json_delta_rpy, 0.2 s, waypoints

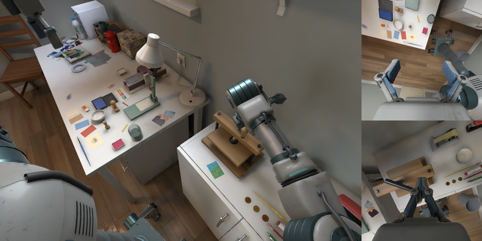R 603 -191 243, 36 -21 -91, -53 -85 -1, 0. L 317 397 507, 0 0 -100, 0 -100 0, 96. Base. Camera 186 -250 752, 45 44 -78, 65 -76 -5

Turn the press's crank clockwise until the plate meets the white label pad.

{"right": {"position": {"x": -39.3, "y": 80.9, "z": -3.0}, "rotation": {"roll": 0.0, "pitch": 0.7, "yaw": 0.2}}, "left": {"position": {"x": -0.1, "y": 1.2, "z": -0.3}, "rotation": {"roll": 0.0, "pitch": -0.1, "yaw": 0.0}}, "base": {"forward": -0.2, "left": -0.3, "turn_left": 0.0}}
